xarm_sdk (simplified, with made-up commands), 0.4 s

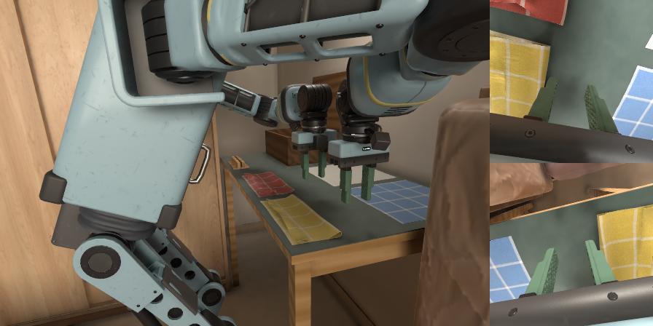R 389 -217 857, 0 0 -100, -100 0 0, 38. L 388 -33 856, 0 0 -100, 100 0 0, 38. Base. Camera 47 -667 1073, 22 95 -24, 97 -24 -6
right.set_servo_cartesian([389.2, -217.2, 857.3, -179.8, 0.1, -89.9])
right.set_gripper_position(293)
left.set_servo_cartesian([388.1, -32.7, 855.7, -179.9, -0.1, 89.9])
left.set_gripper_position(292)
base.move(0.0, 0.0, 0.0)

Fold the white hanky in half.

right.set_servo_cartesian([388.9, -217.0, 857.5, -179.8, 0.0, -90.0])
left.set_servo_cartesian([387.9, -32.6, 855.8, -179.9, -0.2, 89.9])
base.move(18.1, 0.9, 0.0)
